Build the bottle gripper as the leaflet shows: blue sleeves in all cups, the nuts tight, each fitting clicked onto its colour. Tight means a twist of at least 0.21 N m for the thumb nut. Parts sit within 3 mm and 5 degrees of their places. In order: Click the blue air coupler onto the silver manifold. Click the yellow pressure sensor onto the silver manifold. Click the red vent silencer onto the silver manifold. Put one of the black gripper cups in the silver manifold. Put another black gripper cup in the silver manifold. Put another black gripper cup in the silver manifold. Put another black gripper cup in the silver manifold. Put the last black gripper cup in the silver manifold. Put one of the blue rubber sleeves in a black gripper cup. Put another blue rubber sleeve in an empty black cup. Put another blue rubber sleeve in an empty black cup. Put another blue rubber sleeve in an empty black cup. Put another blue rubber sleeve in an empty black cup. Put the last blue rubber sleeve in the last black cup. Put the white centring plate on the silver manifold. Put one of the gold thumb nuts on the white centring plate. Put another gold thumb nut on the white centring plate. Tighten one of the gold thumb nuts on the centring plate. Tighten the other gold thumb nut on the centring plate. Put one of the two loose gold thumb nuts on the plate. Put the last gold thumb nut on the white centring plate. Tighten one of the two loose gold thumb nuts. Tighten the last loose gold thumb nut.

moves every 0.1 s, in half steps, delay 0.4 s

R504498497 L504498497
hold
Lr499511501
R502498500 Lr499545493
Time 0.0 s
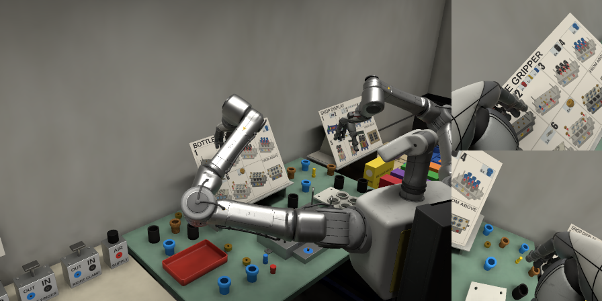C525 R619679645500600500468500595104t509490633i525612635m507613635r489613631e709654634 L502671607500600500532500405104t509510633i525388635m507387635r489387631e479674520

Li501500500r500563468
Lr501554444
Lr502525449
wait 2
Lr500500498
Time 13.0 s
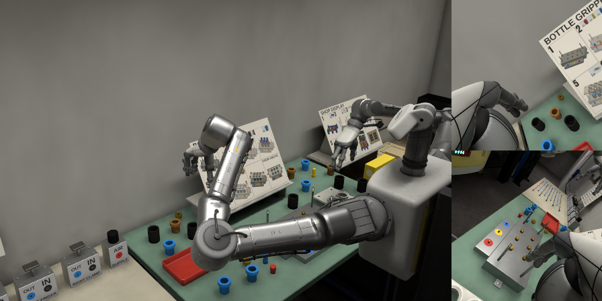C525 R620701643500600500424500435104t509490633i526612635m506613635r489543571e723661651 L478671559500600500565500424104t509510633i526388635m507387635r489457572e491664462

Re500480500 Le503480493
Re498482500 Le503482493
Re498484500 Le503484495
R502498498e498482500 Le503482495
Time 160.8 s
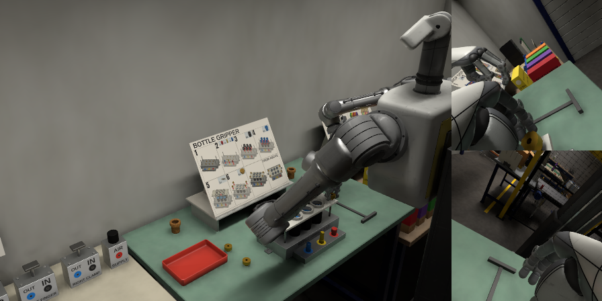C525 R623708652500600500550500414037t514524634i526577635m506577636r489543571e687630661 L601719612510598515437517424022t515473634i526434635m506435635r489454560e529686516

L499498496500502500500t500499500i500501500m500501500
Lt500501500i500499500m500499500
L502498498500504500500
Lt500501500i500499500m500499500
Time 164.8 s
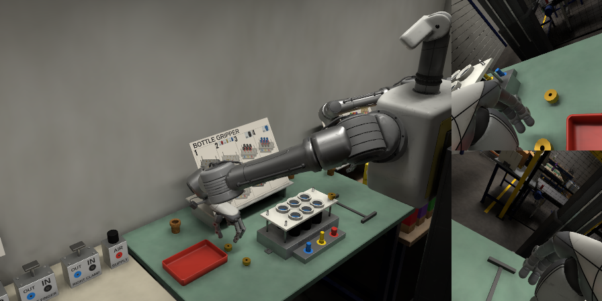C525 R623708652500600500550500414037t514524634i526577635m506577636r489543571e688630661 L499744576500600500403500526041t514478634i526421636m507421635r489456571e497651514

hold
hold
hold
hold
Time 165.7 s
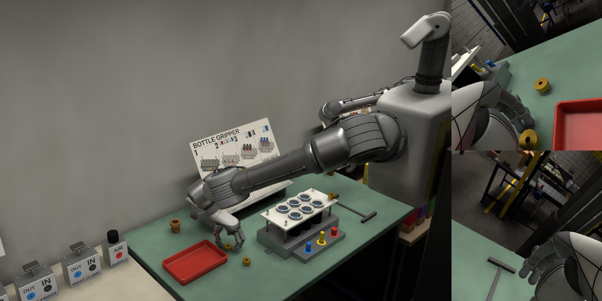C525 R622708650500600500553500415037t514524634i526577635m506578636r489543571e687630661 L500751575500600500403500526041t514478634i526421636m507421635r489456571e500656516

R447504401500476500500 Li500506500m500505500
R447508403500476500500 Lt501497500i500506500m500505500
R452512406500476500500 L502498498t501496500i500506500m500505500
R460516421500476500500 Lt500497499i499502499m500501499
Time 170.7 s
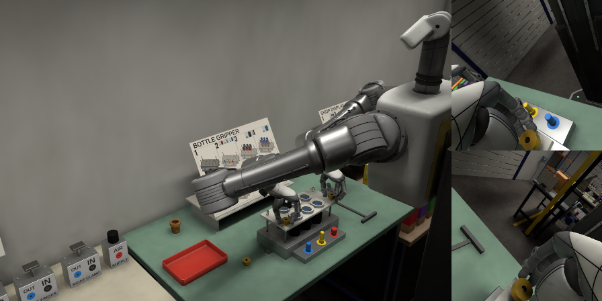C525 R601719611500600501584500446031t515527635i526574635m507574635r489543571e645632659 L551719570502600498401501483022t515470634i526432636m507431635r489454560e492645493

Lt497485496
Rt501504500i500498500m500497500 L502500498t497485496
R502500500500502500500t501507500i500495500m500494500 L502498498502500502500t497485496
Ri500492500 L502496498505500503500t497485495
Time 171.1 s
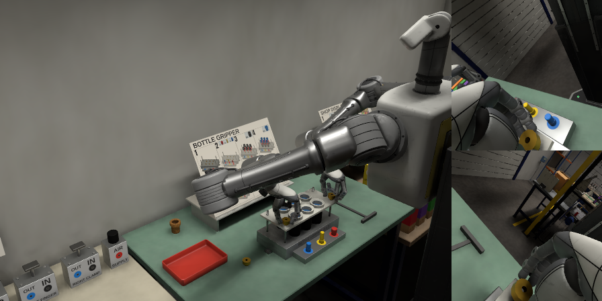C525 R601719611500600500584500446031t515527635i526574635m507574635r489543571e645631659 L551719570502600498401501483022t515470634i526432636m507431635r489454560e492645493

R502498498500504500500t500501500i500495500m500495500 Lt497485495
R502498498500506500500t500504499i499499500m500499500 L502496498500502502500t497485496
R502500500500510500500t501511497i499497498m500497498r500500498 L502496500500506502500t497485496
R502500500500516500500t502518495i498494498m500494497r500500497 L500498500500508500500t497485496
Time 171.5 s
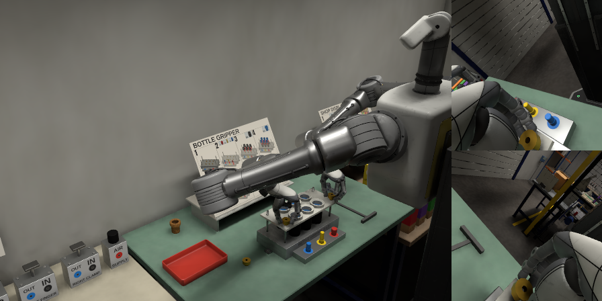C525 R601719612500600500583500445024t515530635i526571636m507570636r489543571e645631659 L551719570501600500401501483022t515470634i526432636m507431635r489454560e492645492

R502498498500526500500t502520494i499491497m500492496r500500497 L500496498500512500500t497484496
R502498498500540500500t502519495r500500497 L502496498500518500500t497485496
R504498497500568502500t502518494r500500497 L502498500500530500500t497485496
R504498497500592502500t502518495r500500497e585500514 L502498500500540500500t497485496
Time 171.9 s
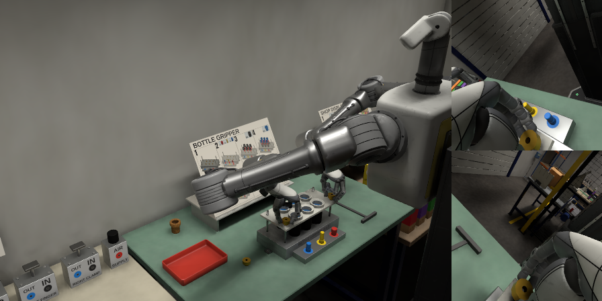C525 R601719612500600500579500438022t515531634i526571635m507569635r489544570e647631660 L551719570500600500401500486022t515470634i526432636m507431635r489454560e492645493

R504498497498600500500t502518495m499493498r500500497 L502496500500544502500t497485496
R504498497498602500500t502519495r500501497 L502496500500546502500t497485496e502490554
R504498497500602502500t502519494r500501497 L502498500500546500500t497485495
R504498497500602502500t502519494i498493498r500501497 L502498498500546500500t497485495
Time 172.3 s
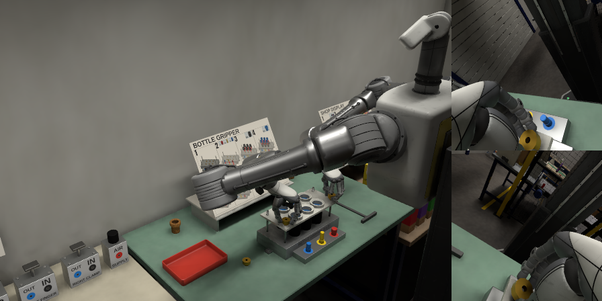C525 R601719612500600501542501409022t515531634i526570635m507568635r489544566e659632662 L551719570501600500400501507022t515470634i526432636m507431635r489454560e492644499

R503498495498602502500t502519494r500501498 L502496498500546502500t497485495i499509497
R503498495499602504500t502519494r500501498 L502496500500544502500t497484496
R503498493501602504500t502519494r500502499 L500498500498544500500t497484496
R501498492501602504500t502519494i499492498 L502496500500546500500t497484495
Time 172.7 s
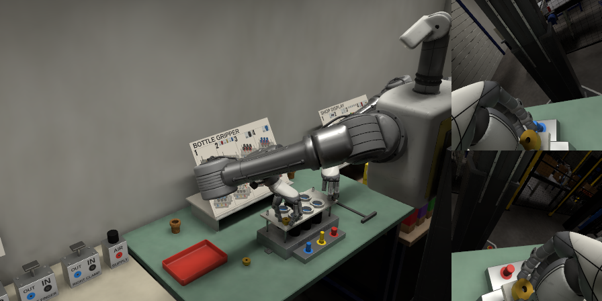C525 R601719612502600501468502405021t515531634i526570635m506568635r489545562e680632662 L551719570501600500408500540022t515470634i526432636m507432635r489454560e492643509

R501498492501602504500t501519494 L502496498500546502500t496484495
R499498492500604502500t501519494 L502498498500546502500t496484495
R499498492502604502500t501519494i499493498 L502498500500544500500t496484496
R499498492504604501500t501519494 L500496498500544500500t496484495
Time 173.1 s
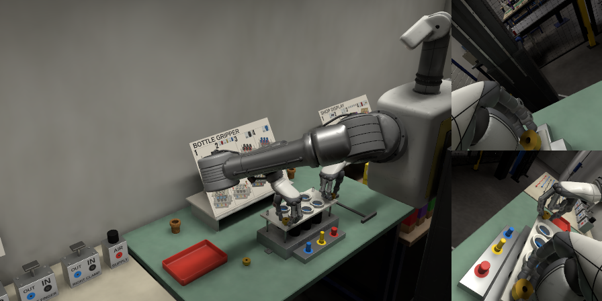C525 R601719612502600500412501453022t515531634i526570635m506568635r489547560e702647652 L551719570501600500426500568022t515470634i526432635m507432635r489454560e495643518

R499498494504604501500t501519494 L500496498500546502500t496485495e514492542
R497496494502602502500t501519494 L502498500500544502500t496484495
R497496494502594500500t501519494 L502496500500540500500t496484496
R497496494504576497500t501519494 L502496500500534500500t496485496
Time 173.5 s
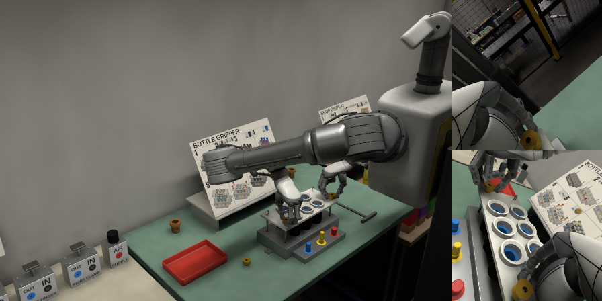C525 R601719612501600499404501527021t515531634i526570635m506568635r489547560e710675629 L551719570501600500453500588022t515470634i527432635m507432635r489454560e497642526

R497496494504542497500t501519494 Lt496485496
R497496494502514500500t501519494 L502496500500506500500t496485496
Rt501519495 Lt496485496
Rt501518495 Lt496485496
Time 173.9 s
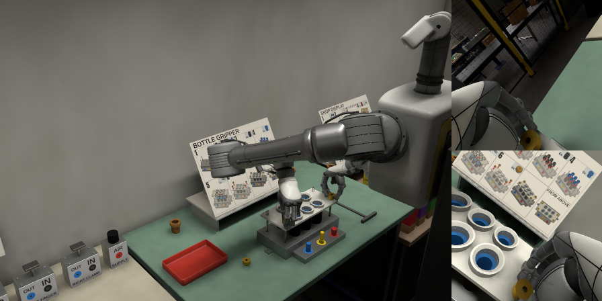C525 R601719612500600499442501581021t515531634i526570635m506568635r489547560e700695605 L551719570500600500480501598022t515470634i527432635m507432635r489454560e500641532

Rt500512497i499495499m500496498 L502498498t497490497i499506498m499505498
R497498496500498500500t500503500i500499500m500499500 L502498500502498500500t499498500i500501500m500501500
R497498494500494500500t500499500i500501500m500501500 L502498500502496500500t500501500i500499500m500499500
R497498494500490500500 L502498500500492500500
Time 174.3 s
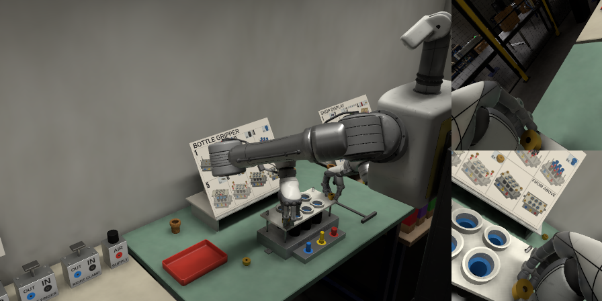C525 R601719612500600500447500585021t515532634i526570635m506568635r489547560e698696603 L551719570500600499483501599022t515470634i527432635m507432635r489454560e500641533

R497498496500484500500t500499500i500501500m500501500 L502498500500484500500t500501500i499500500m500500499
R500498498500474500500i500501500 L502498498500476500500t500501500i500499500m500499500
R502498498500456500500t500497499i500504500m500503499e533460556 L500498498500460500500t499504500i500497500m500497500
R502498498500426500500t500496499i500503500m500504499 L500498498500432500500i500497499
R502498498500400502500i500501500e556392621 L500500498500410500500t500502500e475504429
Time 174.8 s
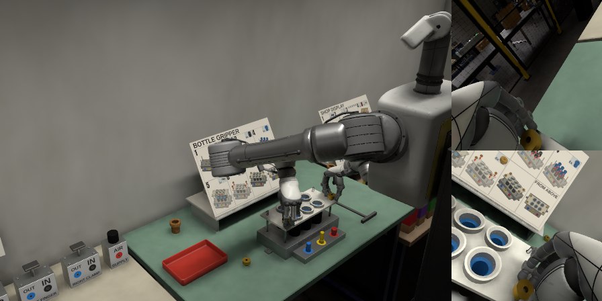C525 R601719611500600499443500582025t515530635i526571635m506570636r489547560e699695605 L551719570500600499478501598025t515471634i527430636m507429636r489454560e499641532

R502496500498390502500t500499500m500502500r500499503 L500500498500400500500i499497500m500498500r500502504
R502496500498388500500i499500500m501501500r500498506 L499498496502396500500t500498500r500503507
R500496500498388500500i500501500r500497507 L499498494502396500500r500503507
R500496498496388501500i500501500r500498507 L497500494502398498500t500499500r500501506
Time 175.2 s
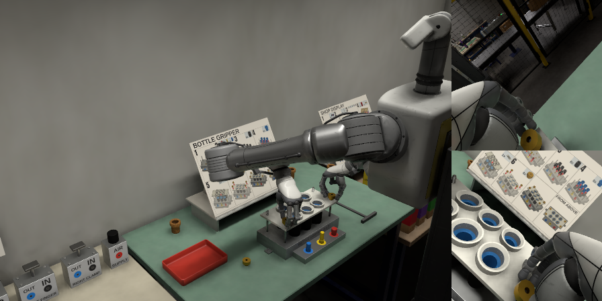C525 R601720611501600500414501551032t515526634i526575635m506574635r489547560e708681622 L551719570500600500443500582032t514475634i527427635m507427636r489454560e496642522

R500496500496392501500 L497500496502400498500r500500504
R501496504496396501500r500500503 L499498496502402500500r500499503
R501496504498396498500e372386565 L501498496504402499500
R500494502498394498500 L503498495504402499500r500500501
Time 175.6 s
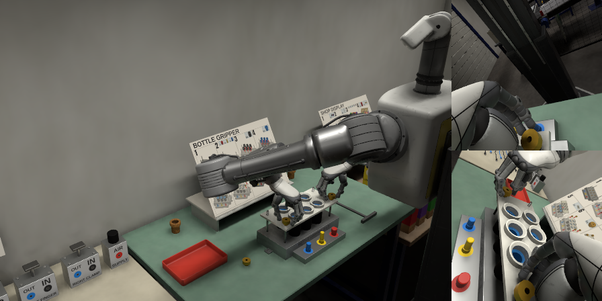C525 R601720611501600502405502470033t515526634i526575635m507575635r489544567e704652649 L551719570499600499402499519032t515473634i526425636m507425636r489457567e492644501

R500494498498390498500 L505498493504400499500
R499494496497388496500 L503498495504398501500
R499496496499386496500 L504500497502398502500
R499496496499388496500 L504500497502398502500
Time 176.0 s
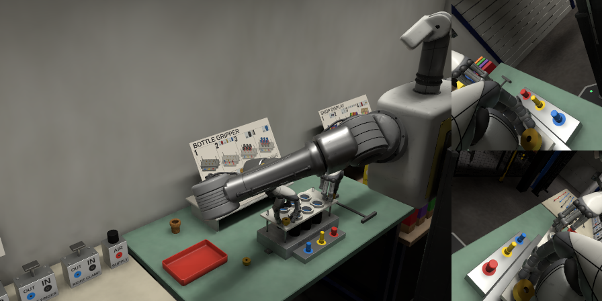C525 R601720612500600502454501411033t515526634i526575635m507575635r489544571e681629663 L550719570500600499414499449032t515473634i526425636m507425636r489456571e495650480

R500498498499388496500e384502483 L504500497503396504500
R500498498502388498500 L504498497501396504500
R500498498502396498500 L504498499501404504500
R500500500504410497500e422494477 L504498499501418504500
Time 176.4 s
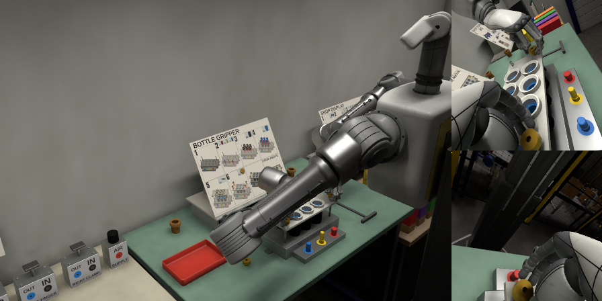C525 R601719612498600500533501406033t515526634i526575635m507575635r489544571e658628662 L551719569501600499472499404032t515473634i526425636m507425636r489457571e514673463

R502500500504446497500 L504498499499450504500
R500498500502480500500
hold
hold
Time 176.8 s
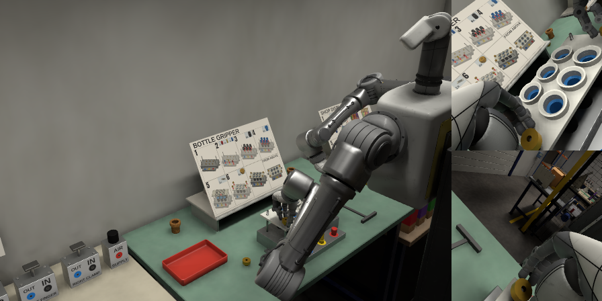C525 R601719611499600499590500457033t515526634i526575635m507575635r489544571e639628658 L551719569501600500543500410032t515473634i526425636m507425636r489457571e541695465

R504498497t500501500i500499500m500499500 Lt500499501i500502500m500503500
R504498497502502500500t501504500i500495500m500496500 L502498500500502500500t501496501i500506500m500506500
R504498497500504500500t501508500i500492500m500492500 L502500500500504500500t501492500i500509500m500509500
R502500498500506500500t502510500i500490500m500490500 L500500500500506500500t501494500i500506500m500506500
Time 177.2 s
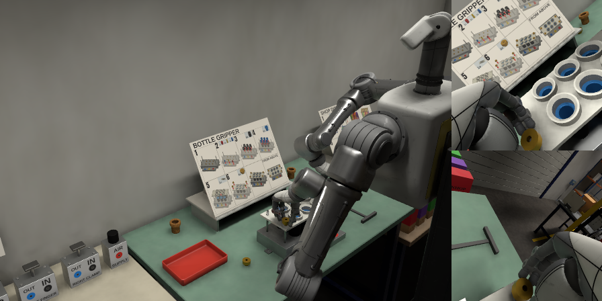C525 R600719612500600500596500471033t515526634i526575635m507575635r489544571e637627657 L551719569500600500555500417032t515473634i526425636m507425636r489457571e545697467

R502500500500508500500t500502500i499500500m500501500 L502498500500508500500t500497499i499502499m499502499
R502500500500512500500t500507497i499498498m500501498r500500498 L502498498502514500500t501491497i499504498m499504497r500500499
R502500500500522500500t501513495i498495497m500498497r500500497 L502500498502524500500t502484495i499507497m499507496r500500497
R502500498500536500500t501515496i499493498m500495498r500500497 L502498498500538500500t502481494i499509497m500508496
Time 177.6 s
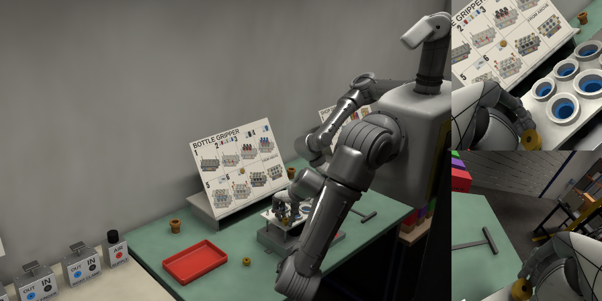C525 R601719611500600500595500470024t515530634i526571636m507570635r489544571e637628658 L551719570500600500554500416023t515470635i526430636m507431636r489457571e544696467

R502498500500562500500t501515496i499491498m500494499r500500497 L502498500500568500500t501482495m500508497r500500497
R504498499500588500500t501515496m500496499r500500497e569502518 L502498500500596500500t501483495r500500497
R504498499500602500500t501515496i498490498m500495499r500500497 L502496500502608500500t501483495r500500497
R504498499498606502500t501516496r500501497 L504496499502610498500t501483495r500499497
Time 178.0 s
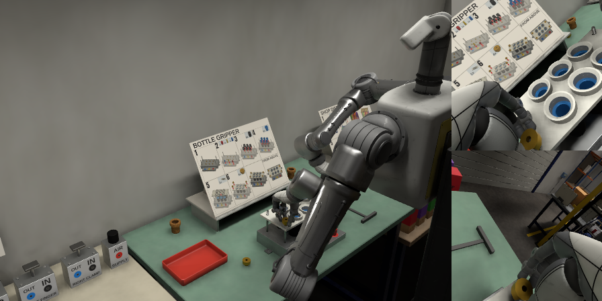C525 R601719611500600500590500457023t515531633i526571635m507569634r489544569e641628659 L551719570500600500541500409022t515469634i526430635m506432635r489457569e537692464

R506498499498606502500t501516496r500501497e603498513 L504496499500610498500t501482495r500499497
R506498499498604502500t501517495r500501497 L504498497500612498500t501482495r500499497
R506498497498604502500t501517495r500501497 L502496498499610496500t501482495r500499497e420380613
R506500497500604502500t501517495m500497499 L502496498497610496500t501482495
